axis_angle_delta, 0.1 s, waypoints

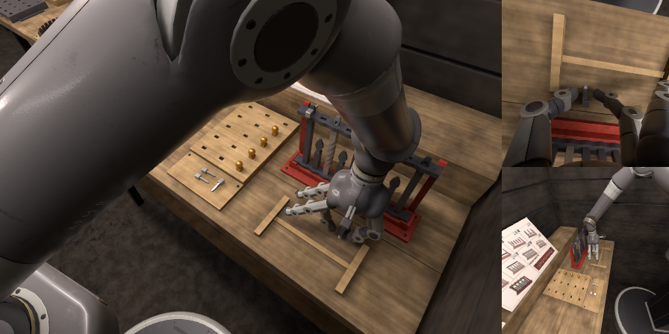R 527 -301 26, -14 3 -99, 8 100 2, 25, tips 0 -26 176, 30 122 159, 0 23 178, -30 123 159. Base. Camera 170 -303 668, 52 33 -79, 47 -88 -6

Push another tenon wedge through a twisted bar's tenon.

position: 0.0 0.0 2.4; rotation: 0.11 -0.99 0.11 0.7; gripper: 2.5; thumb: 0.0 0.0 0.0; index: 0.0 0.3 -0.3; middle: 0.0 0.0 0.0; ring: 0.0 0.2 -0.2
base: 0.0 0.0 0.0
